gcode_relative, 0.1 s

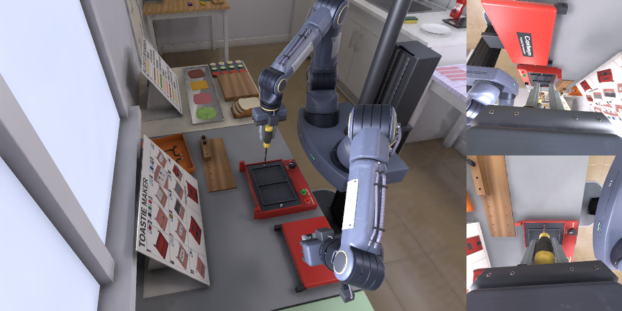R 381 59 1013, 0 -2 -100, -100 -9 0, 29. L 387 484 1007, 0 -70 -71, 100 0 0, 18. Base. Camera 662 840 1691, -14 -71 -69, -98 20 -1

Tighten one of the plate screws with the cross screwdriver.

T1 G91 G1 X0.3 Y-1.1 Z0.0 A0.1 B0.1 C-6.1 S0.3
